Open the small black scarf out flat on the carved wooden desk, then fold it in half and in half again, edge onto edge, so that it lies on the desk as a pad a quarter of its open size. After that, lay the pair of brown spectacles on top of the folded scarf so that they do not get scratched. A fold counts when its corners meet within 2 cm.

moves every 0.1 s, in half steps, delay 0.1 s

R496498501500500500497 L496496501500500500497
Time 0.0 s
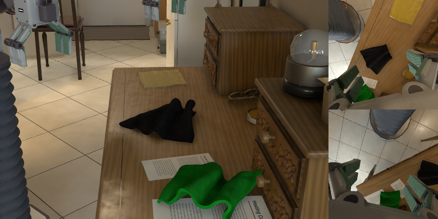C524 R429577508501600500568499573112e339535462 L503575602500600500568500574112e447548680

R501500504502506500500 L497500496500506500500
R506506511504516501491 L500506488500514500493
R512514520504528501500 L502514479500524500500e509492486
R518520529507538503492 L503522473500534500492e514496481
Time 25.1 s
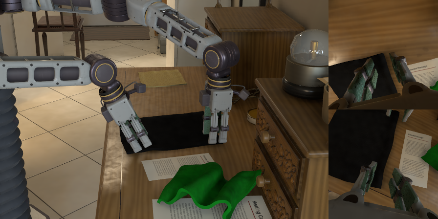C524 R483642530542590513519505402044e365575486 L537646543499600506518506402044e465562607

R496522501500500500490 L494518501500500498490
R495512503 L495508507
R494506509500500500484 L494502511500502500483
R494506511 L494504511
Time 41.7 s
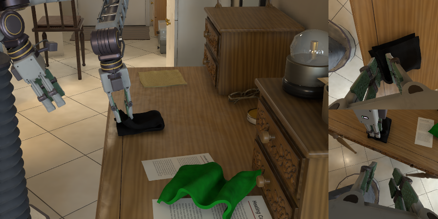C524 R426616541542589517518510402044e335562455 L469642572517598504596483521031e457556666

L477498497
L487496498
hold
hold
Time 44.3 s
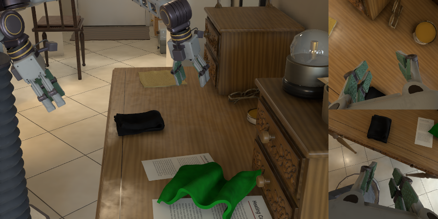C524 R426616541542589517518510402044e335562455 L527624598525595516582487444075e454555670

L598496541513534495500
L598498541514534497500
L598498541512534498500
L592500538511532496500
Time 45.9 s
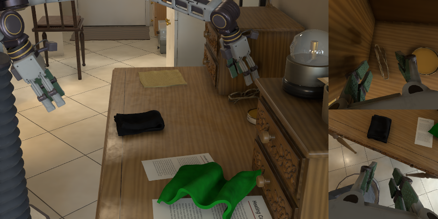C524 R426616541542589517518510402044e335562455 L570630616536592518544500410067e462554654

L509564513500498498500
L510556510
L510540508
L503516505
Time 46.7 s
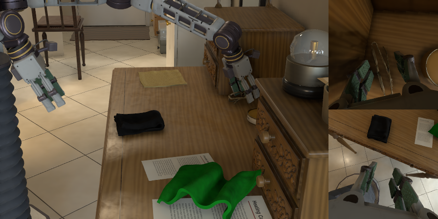C524 R426616541542589517518510402044e335562455 L574645619537591518545500411067e464561648

hold
hold
L496494501500500500490
hold
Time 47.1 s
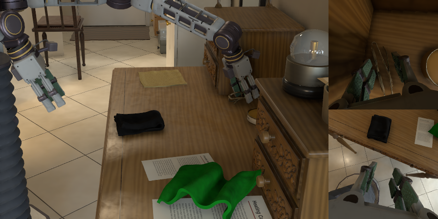C524 R426616541542589517518510402044e335562455 L574645619536591518545500411052e464561648

hold
L496496499
L496496499500500500490
hold
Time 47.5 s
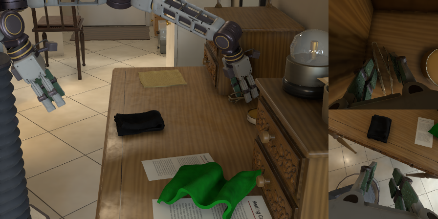C524 R426616541542589517518510402044e335562455 L573645619536591518545500411045e464561648

hold
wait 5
L496496501
L490490500
L478482501
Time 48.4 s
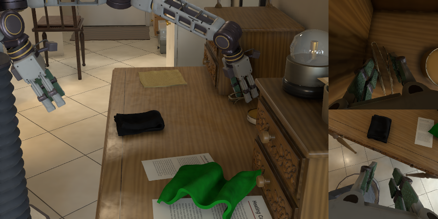C524 R426616541542589517518510402044e335562455 L573645619536591518545500411044e464561648

L461478500e488480531
L445476499500498500490
L436468497
L436464499500500500500
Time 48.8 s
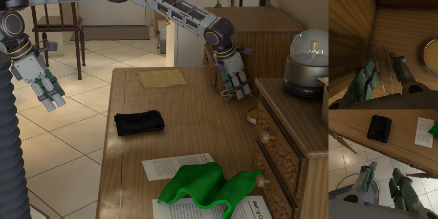C524 R426616541542589517518510402044e335562455 L564641619536591518545500411043e461557657

L459474500
hold
L498496498
hold
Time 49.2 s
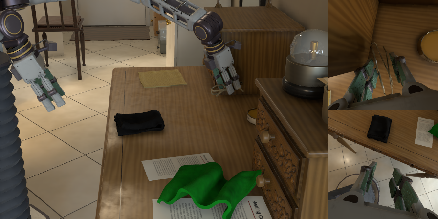C524 R426616541542589517518510402044e335562455 L558638619536591518545499411043e458556665

hold
hold
hold
hold
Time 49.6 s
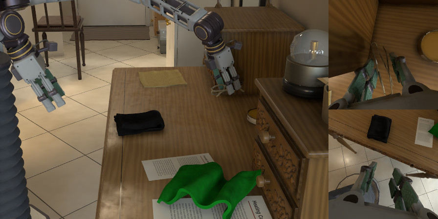C524 R426616541542589517518510402044e335562455 L558637619536591518545500411043e458556665

L480476490502502500500
L459458478502506500500
L440454465500506500500
L424462456500506500500
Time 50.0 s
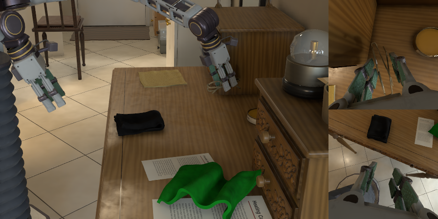C524 R426616541542589517518510402044e335562455 L552633615537591518543500410043e456556668

L412470449500508500500
L405478444500510500500
L402482441500510502500
L400486441500510502500
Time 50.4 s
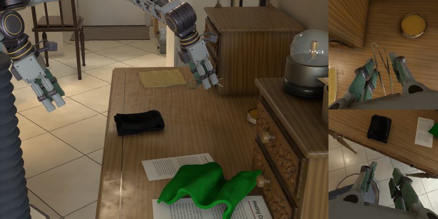C524 R426616541542589517518510402044e335562455 L536628606539591515538500407043e452557675

L400490441500508502500
L400492441500508500500e502492491
L400496441500510500500e508490488
L402498441500510502500e512490481
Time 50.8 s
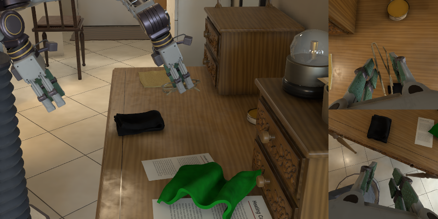C524 R426616541542589517518510402044e335562455 L513626591540591512530500405043e451557676

L400506441500510502500e517490474
L402510441500508502500e520486469
L410518447500508500500e523486461
L421524453
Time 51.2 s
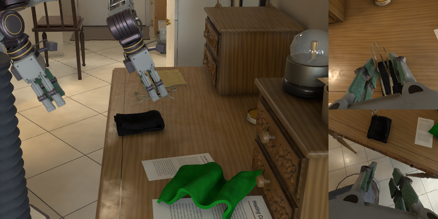C524 R426616541542589517518510402044e335562455 L492628578540591510524500403043e454555671

L442530467498504502500
L463536479498502502500
L482532491
L493524497
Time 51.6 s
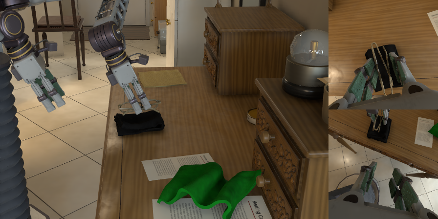C524 R426616541542589517518510402044e335562455 L482635572540591509522500402043e458554664

L498516500
L498510500
hold
hold
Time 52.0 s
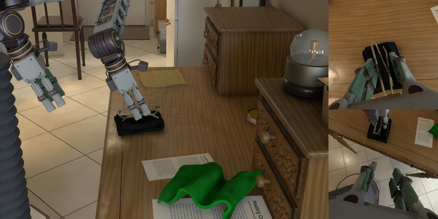C524 R426616541542589517518510402044e335562455 L482639572540591509522500402043e459555663

hold
L498496500500500500510
L498496500500500500509
hold
hold
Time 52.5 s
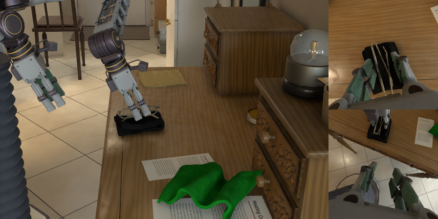C524 R426616541542589517518510402044e335562455 L482639572540591509522500402053e459555663

L498496498500500500512
hold
hold
L496496501
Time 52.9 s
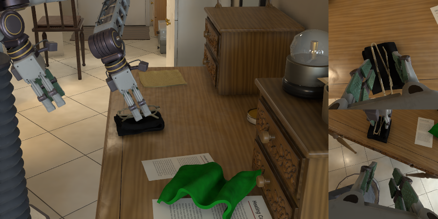C524 R426616541542589517518510402044e335562455 L482639572539591509522500402058e459555663

L496492501
L498486500
L498476500
L498466500
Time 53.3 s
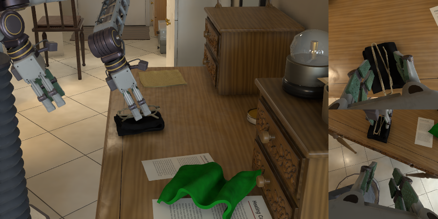C524 R426616541542589517518510402044e335562455 L482638572539591509522500402064e458555663

L496452501
L496438501
L502426512
L514424530
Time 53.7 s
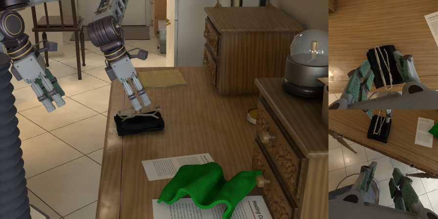C524 R426616541542589517518510402044e335562455 L482629572539592508522499402064e457553665

L527428552
L537436572
L541444581
L541454581
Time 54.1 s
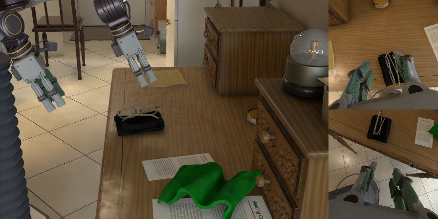C524 R426616541542589517518510402044e335562455 L486615580539592508522499402064e450556677

L537464570
L529474553
L517482533
hold
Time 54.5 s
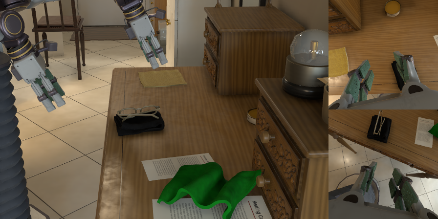C524 R426616541542589517518510402044e335562455 L496606597539592508521499402064e441562688

L498496502
hold
hold
hold
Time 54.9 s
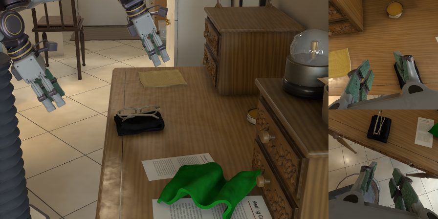C524 R426616541542589517518510402044e335562455 L497606599539592508522500402064e440562689

hold
hold
hold
hold
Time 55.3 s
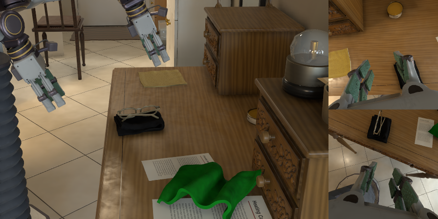C524 R426616541542589517518510402044e335562455 L497606599539592508522500402064e440562689

hold
hold
hold
hold
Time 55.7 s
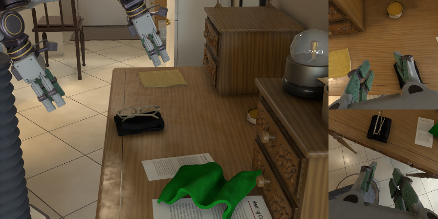C524 R426616541542589517518510402044e335562455 L497606599539592509522500402064e440562689

done
